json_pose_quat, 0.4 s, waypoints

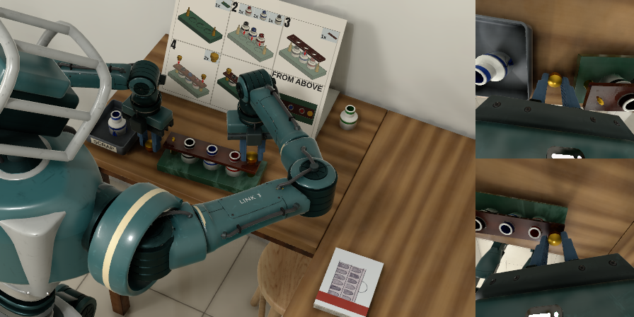R 509 -159 91, 0 0 -100, 56 -83 0, 26. L 461 89 25, 0 0 -100, 0 -100 0, 26. Base. Camera -505 -719 1412, 56 33 -76, 53 -85 2
{"right": {"position": [0.509, -0.159, 0.091], "rotation": [0.001, 0.956, 0.292, -0.002], "gripper": 0.026}, "left": {"position": [0.461, 0.089, 0.025], "rotation": [0.001, -1.000, -0.001, 0.000], "gripper": 0.026}, "base": [0.000, 0.000, 0.000]}

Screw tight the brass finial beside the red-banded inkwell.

{"right": {"rotation": [0.000, 1.000, -0.028, -0.002], "gripper": 0.023}, "left": {"position": [0.461, 0.090, 0.025], "rotation": [-0.002, -1.000, -0.001, 0.000], "gripper": 0.022}, "base": [0.000, -0.001, 0.000]}
